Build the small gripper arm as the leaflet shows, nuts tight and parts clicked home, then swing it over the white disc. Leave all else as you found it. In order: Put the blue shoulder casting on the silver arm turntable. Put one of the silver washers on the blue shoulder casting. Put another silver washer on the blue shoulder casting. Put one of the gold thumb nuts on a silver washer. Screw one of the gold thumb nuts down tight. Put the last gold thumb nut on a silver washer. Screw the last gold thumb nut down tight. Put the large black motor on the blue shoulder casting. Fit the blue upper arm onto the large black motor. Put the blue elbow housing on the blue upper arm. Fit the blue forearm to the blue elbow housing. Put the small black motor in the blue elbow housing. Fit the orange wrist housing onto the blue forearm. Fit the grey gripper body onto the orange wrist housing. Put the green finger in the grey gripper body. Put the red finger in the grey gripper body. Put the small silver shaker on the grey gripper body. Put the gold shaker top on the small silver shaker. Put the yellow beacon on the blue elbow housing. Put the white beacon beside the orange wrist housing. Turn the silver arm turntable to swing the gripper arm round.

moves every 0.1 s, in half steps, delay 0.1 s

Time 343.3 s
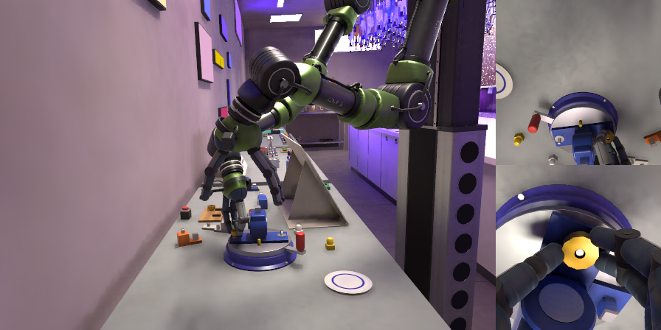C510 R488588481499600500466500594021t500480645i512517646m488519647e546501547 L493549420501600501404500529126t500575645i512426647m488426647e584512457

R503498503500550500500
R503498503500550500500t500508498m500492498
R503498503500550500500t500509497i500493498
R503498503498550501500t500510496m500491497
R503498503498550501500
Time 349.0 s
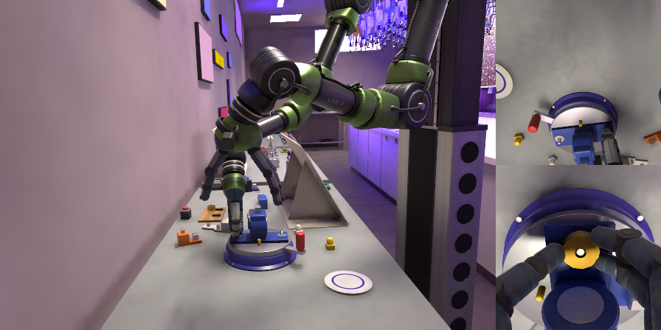C510 R488588481499600500504500600021t500481645i512518646m488519647e552505550 L493549420501600501404500529126t500575645i512426647m488426647e584512457

R503498503499550502500
R502498501501542502500
Rt500509497i500493498m500491497
R502498501500512500500t500510497
Ri500492498m500490497
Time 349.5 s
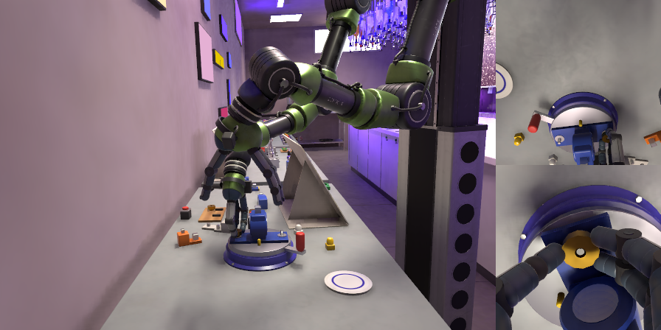C510 R488588481499600501529500596020t500481645i512518646m488518647e555507552 L493549420501600501404500529126t500575645i512426647m488426647e584512457

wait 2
Rt500508497i500494498m500493497
Rt500503499i500498499m500498499
Rt500499500i500501500m500501500
Rt500498500i500502500m500502500
Rt500497500i500503500m500503500
Rt500497500i500503500m500503500
Ri500503500
hold
R501498504498498501500m500502500
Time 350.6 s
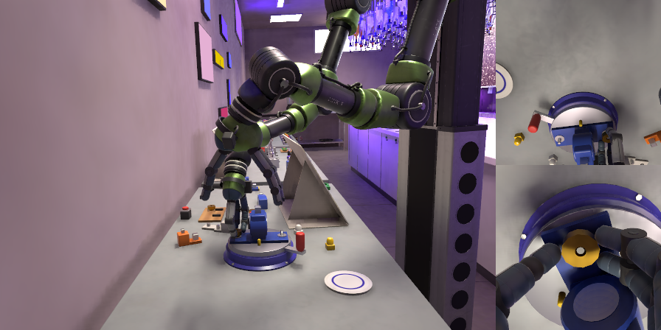C510 R488588481499600501529500596029t500477645i512523647m488523647e555507552 L494549420501600501404500529126t500575645i512426647m488426647e584512457

R501498504498484501500t500499500m500501500
R502498506500470500500
R501496504500458500500
R501496504500452500500
R501498502500450500500
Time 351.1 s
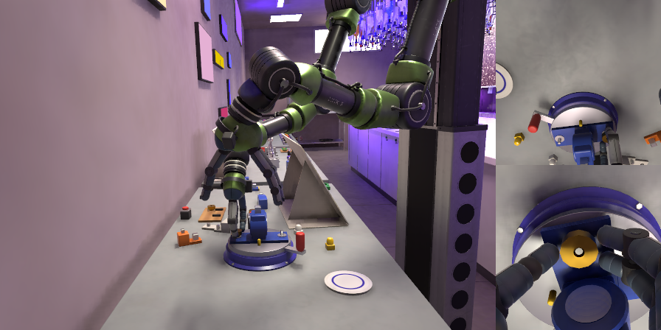C510 R488588481498600500509500600031t500476645i512523647m488524647e553506551 L494549420501600501404500529126t500575645i512426647m488426647e584512457

R502498501500450500500
R502496499500450500500
R502498501500450500500
R502498501500450500500
R503500503499450498500
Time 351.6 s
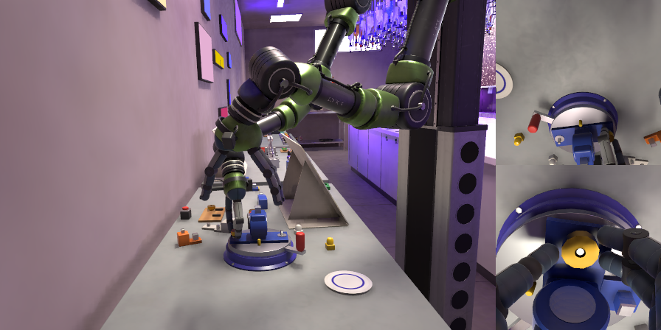C510 R488588481498600500477500597031t500476645i512523647m488524647e548503549 L493549420501600501404500529126t500575645i512426647m488426647e584512457

R502498501499450498500
R502498501499454498500
R502498501500466500500
hold
R503496503
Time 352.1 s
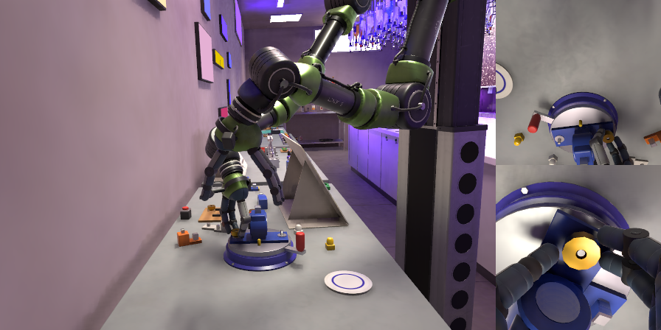C510 R488589480498600499448500585031t500476645i512523647m488524647e541496544 L493549420501600501404500529126t500575645i512426647m488426647e584512457

hold
hold
hold
Rt500504500i500495500m500494500
hold
Rt500504500i500495500m500494500
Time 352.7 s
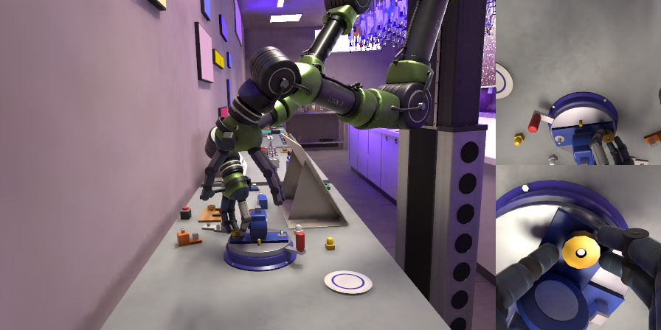C510 R488588480499600499447500585027t500478645i512521647m488521647e541496544 L494549420501600501404500529126t500575645i512426647m488426647e584512457

Rt500504500i500495500m500499499
Rt500499500i500499500m500498499
Rt500504499i500497499m500495498
Rt500507498i500494498m500491498
Rm500492498
R502498501500508500500t500507498i500494498m500492498
R502498501500524500500
R503498503500538500500
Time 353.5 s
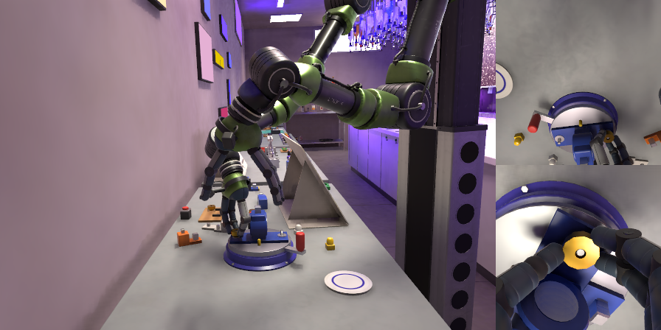C510 R488588481499600500449500586021t500481645i512518647m488519647e541496544 L493549420501600501404500529126t500575645i512426647m488426647e584512457

R503498503498546501500
R503498503498548501500
R503498503498550501500t500508497i500493498m500492498
R503498503500544500500t500509496i500492497m500491497
R503498503500536500500t500510496
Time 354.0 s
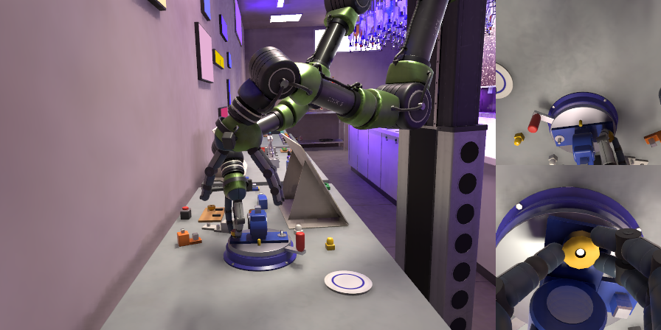C510 R488589481499600500482500598020t500481645i512518646m488518647e548503549 L493549420501600501404500529126t500575645i512426647m488426647e584512457

R503498503500526500500
R503496503498520501500
R503496503498518501500
R503498503500496500500
hold
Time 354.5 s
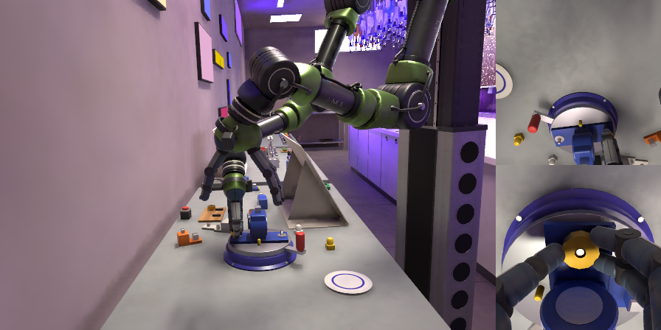C510 R488589481498600500496500600020t500481645i512517646m488518647e551504550 L493549420501600501404500529126t500575645i512426647m488426647e584512457

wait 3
Rt500512496i500490497m500490497
Rt500521491i500483494m500483494
Rt500526487i500479491m500479491
Ri500479491
Rt500526487i500479491
hold
hold
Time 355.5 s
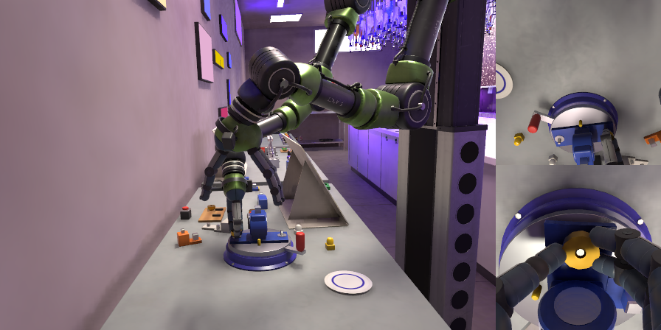C510 R488589481499600500491500600018t500482644i512517646m488517646e550504550 L493549420501600501404500529126t500575645i512426647m488426647e584512457

R503496503500508500500
R503496503500514500500
R503496503498520501500
R504496505498520501500
hold
R503496503500508500500
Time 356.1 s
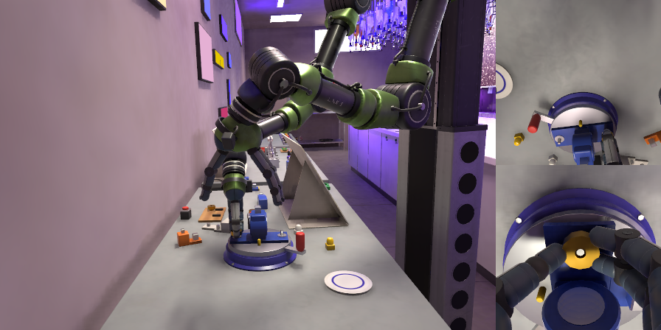C510 R488589481499600500501500600018t500482644i512517646m488517646e552505551 L493549420501600501404500529126t500575645i512426647m488426647e584512457

hold
hold
hold
R503496503500508500500
R503496503500516500500
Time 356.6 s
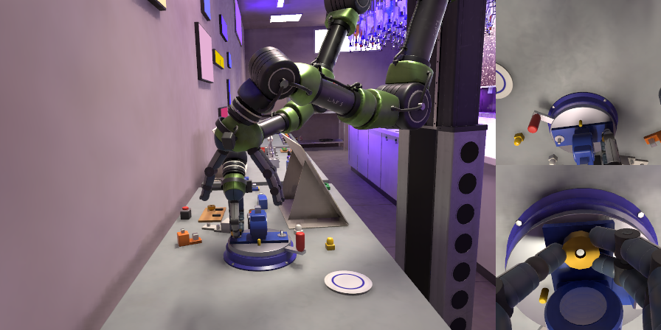C510 R488589481499600500503500600018t500482644i512517646m488517646e552505551 L493549420501600501404500529126t500575645i512426647m488426647e584512457

R503496503498520501500
R503496503498520501500
R501496504498516501500
hold
hold
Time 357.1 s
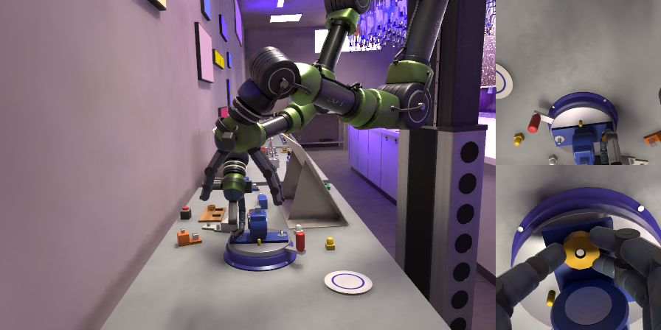C510 R488589481499600500515500599018t500482644i512517646m488517646e554506552 L493549420501600501404500529126t500575645i512426647m488426647e584512457

hold
hold
R503496503500508500500
R501496504500514500500
R501498504500520500500
R501498504500520500500
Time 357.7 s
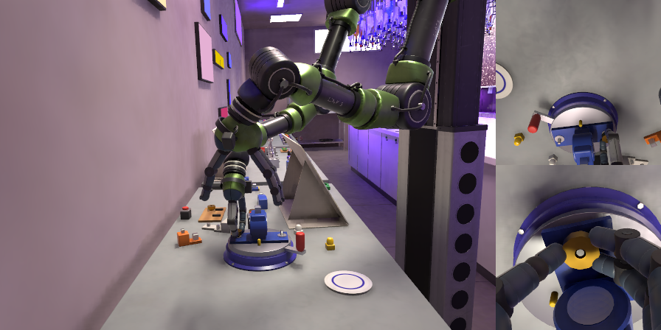C510 R488589481499600500519500598018t500482644i512517646m488517646e554506552 L493549420501600501404500529126t500575645i512426647m488426647e584512457

R503496503500516500500
hold
hold
hold
hold
Rt500520491i500484493m500484494
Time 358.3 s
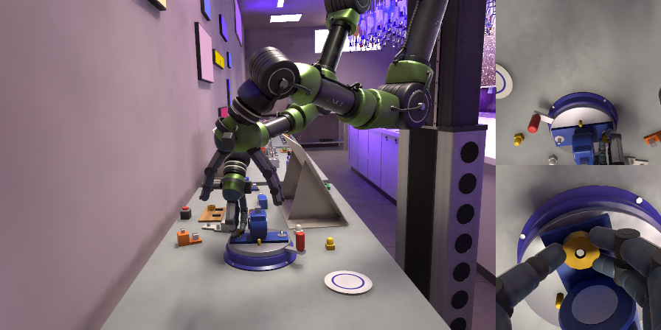C510 R488589481499600501527500596019t500481644i512517646m488517646e555507552 L493549420501600501404500529126t500575645i512426647m488426647e584512457

Rt500507497i500494498m500495498
Rt500499500i500501500m500501500
Rt500498500i500502500m500502500
Rt500498500i500503500m500503500
Rt500498500i500503500m500503500
R501498502
Ri500502500
R501498502498498501500t500501500i500501500
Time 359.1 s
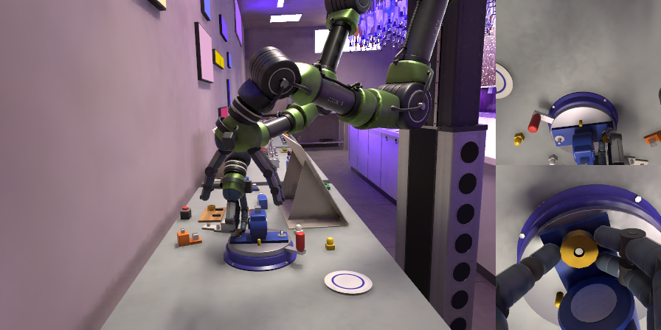C510 R488588481499600501527500596027t500478645i512521646m488521647e555507552 L494549420501600501404500529126t500575645i512426647m488426647e584512457

R501498502500486500500t500499500i500502500m500502500
R502498501500472500500
R502498501500460500500t500498501
R502498501500454500500i500501500
R503498503500452500500
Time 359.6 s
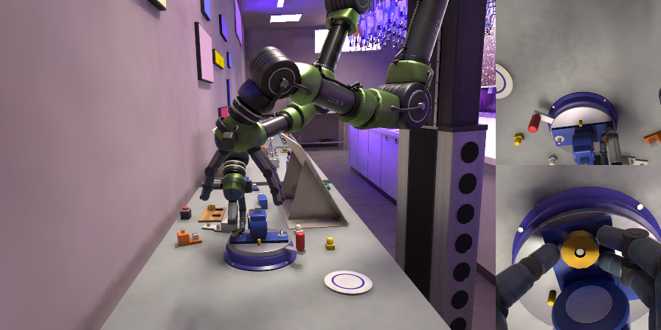C510 R488589481499600500512500599030t500476645i512523646m488523647e553506551 L493549420501600501404500529126t500575645i512426647m488426647e584512457

R501498502498452501500
R501498504498454501500
R501498504500454500500
R503498503500454500500
R503498503499454498500
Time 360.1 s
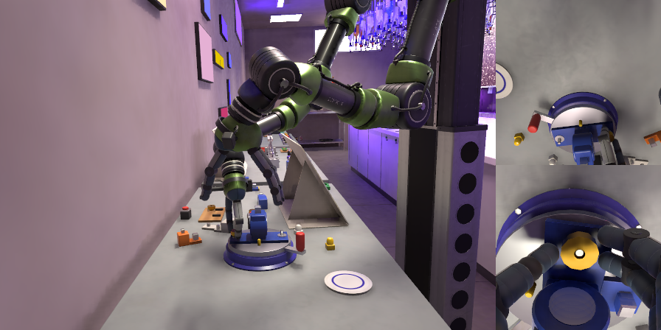C510 R488589481498600500478500598031t500476646i512523646m488523647e548503549 L493549420501600501404500529126t500575645i512426647m488426647e584512457

R503498503499454498500
R502496501499456498500
R503496503500468500500
R502496501500482500500
R503498503
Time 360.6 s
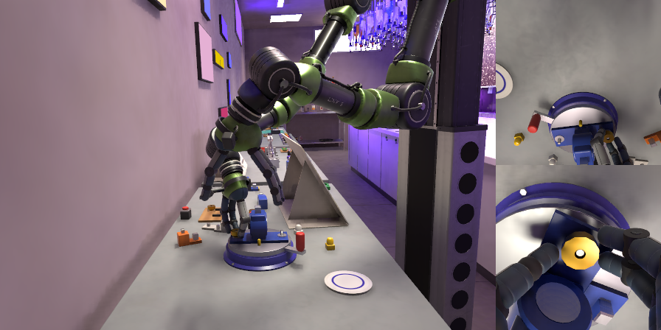C510 R488589481499600499451500587031t500476646i512523646m488523647e542497545 L493549420501600501404500529126t500575645i512426647m488426647e584512457

hold
hold
hold
Rt500505500i500495500m500495500
hold
Rt500505500m500495500
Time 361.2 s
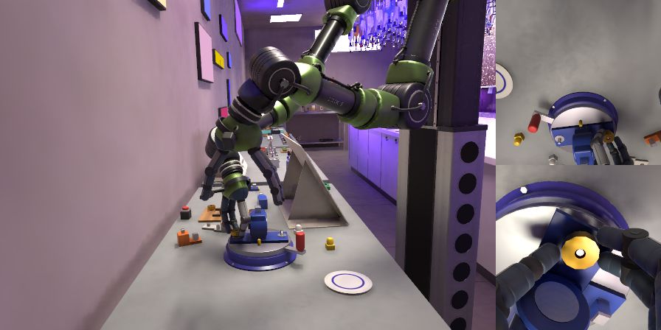C510 R488589481499600499450500587025t500479646i512520647m488520647e541496544 L493549420501600501404500529126t500575645i512426647m488426647e584512457

Rt500505500i500495500m500495500
Rt500505498i500496499m500496499
Rt500516494i500488496m500488496
Rt500525487i500481492m500480491
Rt500527486i500479491m500478491
Rt500527486i500478491m500478491
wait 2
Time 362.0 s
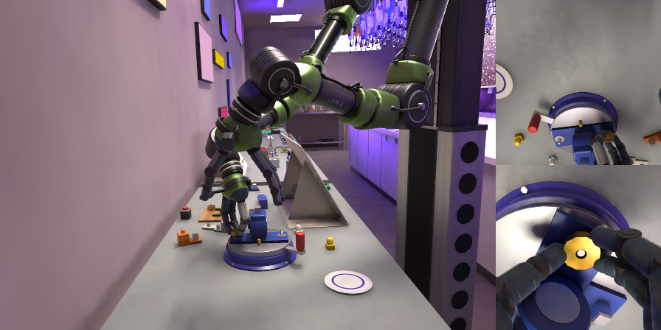C510 R488589480499600499450500586018t500483645i512518646m488517646e541496544 L493549420501600501404500529126t500575645i512426647m488426647e584512457

R501496504500508500500
R501496504500516500500
R501496504500522500500
R501496504498522501500
R501496504498518501500
hold
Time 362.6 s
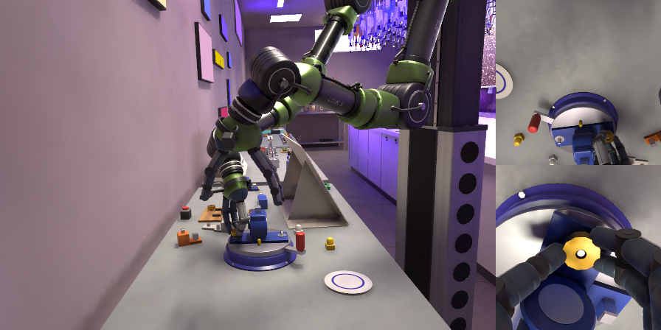C510 R488589480499600500458500591018t500483645i512517646m488517646e543498545 L494549420501600501404500529126t500575645i512426647m488426647e584512457

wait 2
R501496504500502500500
hold
R501496504500506500500
R501496504500514500500
R501496504500520500500
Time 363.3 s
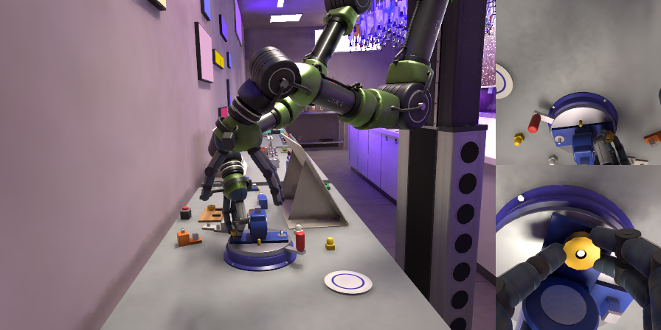C510 R488589480499600500462500592018t500482645i512517646m488517646e544499546 L493549420501600501404500529126t500575645i512426647m488426647e584512457

R503496503500524500500
R503496503498522501500
hold
hold
hold
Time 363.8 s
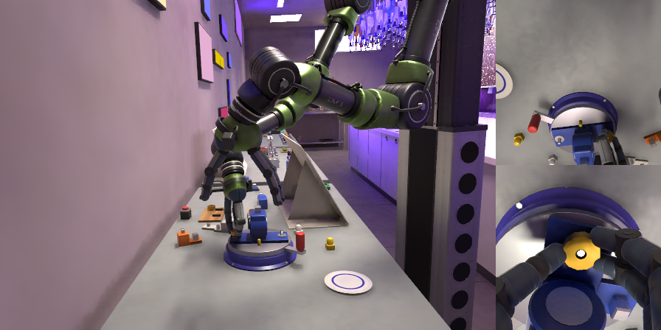C510 R488589480498600500474500597018t500482645i512517646m488517646e547502548 L493549420501600501404500529126t500575645i512426647m488426647e584512457

hold
R503496503500512500500
R503496503500518500500
R503496503500524500500
R504494505499526498500
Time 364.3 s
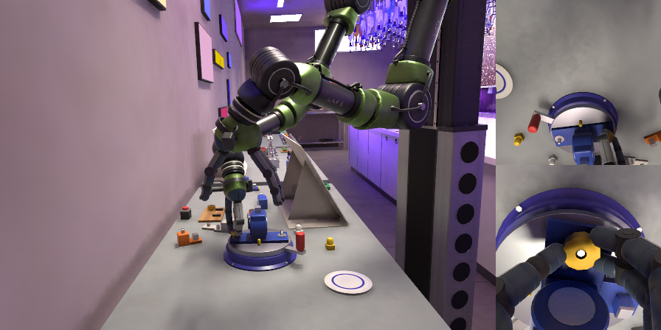C510 R488589480498600500479500598018t500483645i512517646m488517646e548502548 L493549420501600501404500529126t500575645i512426647m488426647e584512457

hold
hold
hold
hold
R504496505498512501500
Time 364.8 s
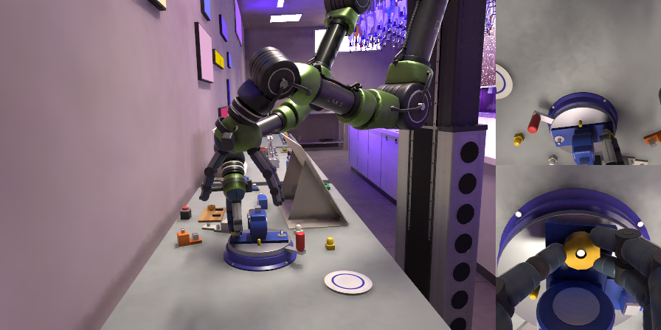C510 R488589480499600500487500599018t500482645i512517646m488517646e549503549 L493549420501600501404500529126t500575645i512426647m488426647e584512457

R504496505498520501500
R503496503500526500500
R503496503500526500500
R503496503500520500500
hold
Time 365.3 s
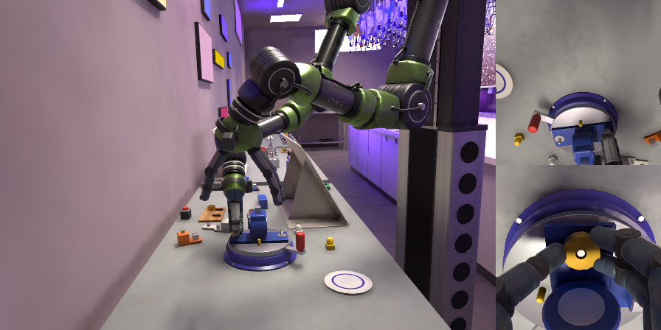C510 R488589480498600500500500600018t500482645i512517646m488518646e551505550 L493549420501600501404500529126t500575645i512426647m488426647e584512457

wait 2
Rt500526488m500477490
hold
R506498505500508500500
R506498505500514500500
R505498503500520500500
R505498503498524499500
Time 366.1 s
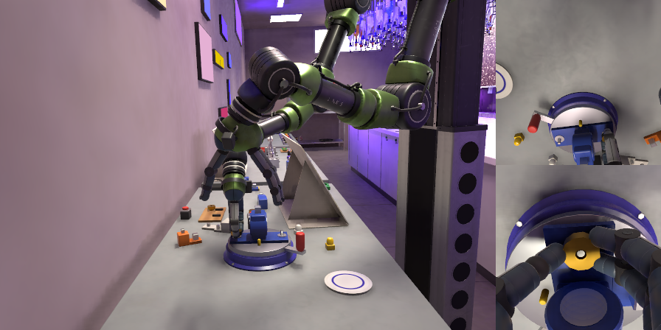C510 R488589481498600501504500600018t500482645i512517646m488517646e552505551 L493549420501600501404500529126t500575645i512426647m488426647e584512457

R505498503498522499500
hold
R505498503500510500500
hold
hold
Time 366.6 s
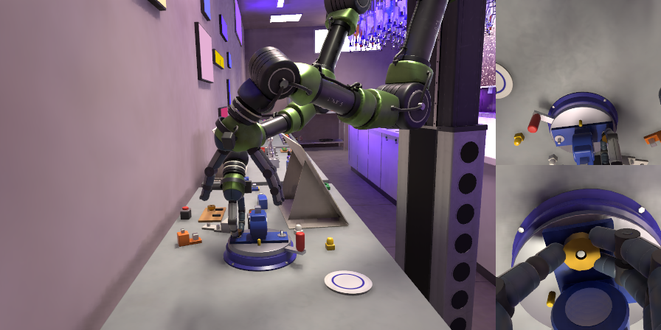C510 R488589481498600500513500599018t500482645i512517646m488518647e553506551 L493549420501600501404500529126t500575645i512426647m488426647e584512457

hold
R505498503499510498500
R505496503499518498500
R505496503500524500500
R505496503500524500500
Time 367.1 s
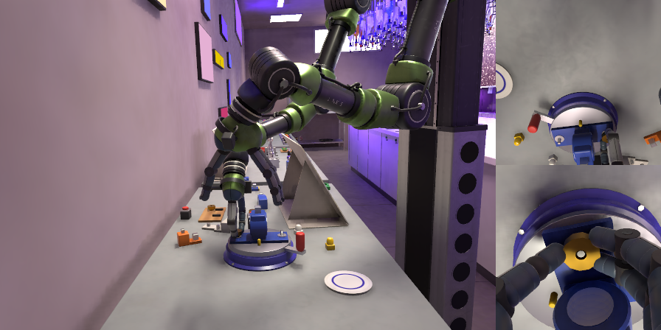C510 R488589481498600500519500598019t500482645i512517646m488518647e554506552 L493549420501600501404500529126t500575645i512426647m488426647e584512457

R505496503500518500500
hold
hold
hold
hold
R503498503500500500500
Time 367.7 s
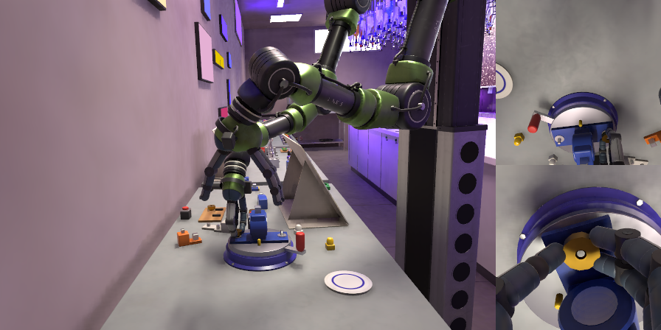C510 R488589481498600501525500597019t500482645i512517646m488518647e555507552 L493549420501600501404500529126t500575645i512426647m488426647e584512457

hold
hold
hold
R503498503500500500500
hold
